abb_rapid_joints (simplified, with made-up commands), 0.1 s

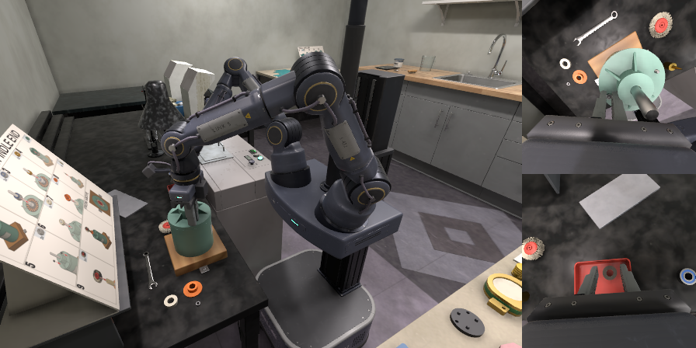R joints 68 36 57 121 -101 30 58, 475 -337 813, 54 0 -84, 0 -100 0, 40. L joints -24 41 0 83 -20 67 -1, 501 44 914, 0 0 -100, -58 -81 0, 9. Torso joints 439. Base. Camera 609 622 1366, -41 -77 -49, -88 48 0
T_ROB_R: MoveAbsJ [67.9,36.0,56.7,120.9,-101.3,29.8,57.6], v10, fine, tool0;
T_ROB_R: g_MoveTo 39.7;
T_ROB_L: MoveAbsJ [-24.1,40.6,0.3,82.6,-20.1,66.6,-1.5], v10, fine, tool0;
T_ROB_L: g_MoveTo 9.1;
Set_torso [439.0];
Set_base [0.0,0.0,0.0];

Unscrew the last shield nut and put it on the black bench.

T_ROB_L: MoveAbsJ [-28.2,40.7,-6.1,82.7,-15.8,65.8,23.5], v300, fine, tool0;
T_ROB_L: g_MoveTo 0.2;
Set_base [0.1,0.0,0.0];
